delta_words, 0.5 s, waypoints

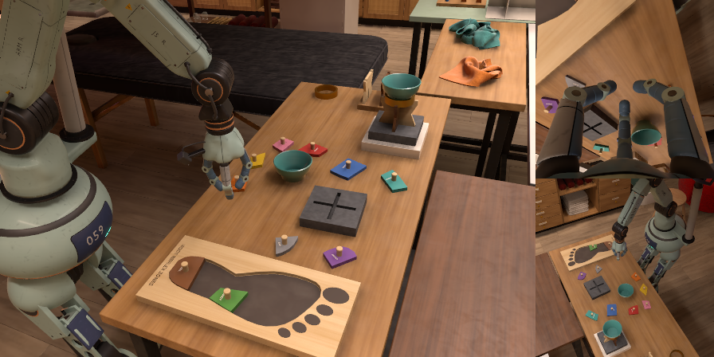R -127 611 833, 1 100 0, -6 0 100, 29, tips 0 -22 147, 19 11 146, -19 11 146. Base. Camera 1570, -4 58 81, 100 7 0

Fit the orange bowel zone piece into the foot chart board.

R left 3 down 16 away 138 cw 3 open 1i501501499m500500500
